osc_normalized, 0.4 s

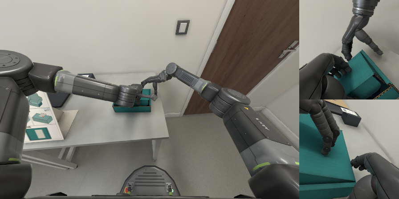R 591 13 903, -17 23 -96, 46 88 13, 96, tips 15 -12 123, 21 99 126, 4 106 125, -12 107 122, -28 104 102. L 494 67 946, 22 1 -97, -97 8 -22, 58, tips 15 -11 125, 21 -84 125, 4 -84 125, -13 -84 122, -27 -86 109. Base. Camera 93 1 1382, 66 1 -75, 1 -100 0

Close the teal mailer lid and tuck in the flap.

[0.000, 0.000, 0.000, 0.000, 0.000, 0.000, -0.99, 0.000, 0.000, 0.000, 0.000, 0.000, 0.000, 0.000, 0.000, 0.000, 0.000, 0.000, 0.000, 0.000, 0.000, 0.000, -0.053, -0.006, -0.006, -0.002, 0.086, 0.000, -0.33, 0.003, 0.045, 0.006, 0.007, -0.043, 0.000, 0.000, -0.026, -0.001, 0.000, -0.028, 0.000, -0.001, -0.025, 0.000, 0.000, 0.000, 0.000]
